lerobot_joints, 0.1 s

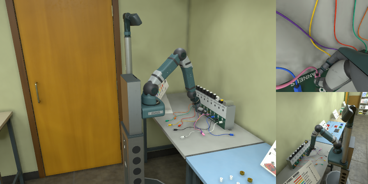R joints -10 41 124 -21 -112, 572 55 57, 74 -43 -51, -3 75 -66, 0, tips 14 35 123, 17 56 125, 7 45 62. Torso joints 716. Base. Camera -425 -1480 812, 24 92 -30, 96 -26 -3
{"j1.pos": -10.3, "j2.pos": 40.8, "j3.pos": 124.2, "j4.pos": -21.0, "j5.pos": -112.2, "grip.pos": 0, "thumb_x.pos": 14.2, "thumb_y.pos": 35.1, "thumb_z.pos": 123.3, "index_x.pos": 17.5, "index_y.pos": 56.2, "index_z.pos": 124.7, "middle_x.pos": 6.8, "middle_y.pos": 44.9, "middle_z.pos": 62.1, "t1.pos": 715.7, "forward.pos": 0.0, "left.pos": 0.0, "turn_left.pos": 0.0}

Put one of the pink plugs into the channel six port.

{"j1.pos": -10.0, "j2.pos": 41.1, "j3.pos": 123.1, "j4.pos": -20.1, "j5.pos": -112.4, "grip.pos": 0, "thumb_x.pos": 16.4, "thumb_y.pos": 49.0, "thumb_z.pos": 119.0, "index_x.pos": 19.2, "index_y.pos": 41.1, "index_z.pos": 118.5, "middle_x.pos": 6.7, "middle_y.pos": 44.8, "middle_z.pos": 62.2, "t1.pos": 715.7, "forward.pos": 0.0, "left.pos": 0.0, "turn_left.pos": 0.0}
